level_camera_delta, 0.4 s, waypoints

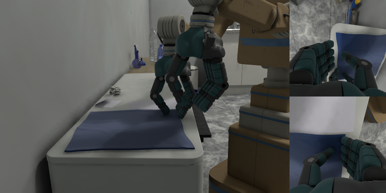R 86 263 858, 0 100 0, 100 0 -4, 22, tips 0 -25 180, 43 22 183, 14 22 183, -14 22 183, -43 22 183. L 116 181 668, -14 99 -8, -99 -14 -2, 23, tips 0 26 181, 43 -23 183, 14 -23 183, -14 -23 183, -43 -23 183. Camera 292, -1 25 97, 100 4 0

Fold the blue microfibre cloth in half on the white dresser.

R501505501500500499501t500499501i500500500m500500500r500500500l500500500 L500501500500500500501t500500500i500500500m500500500r500500500l500500500
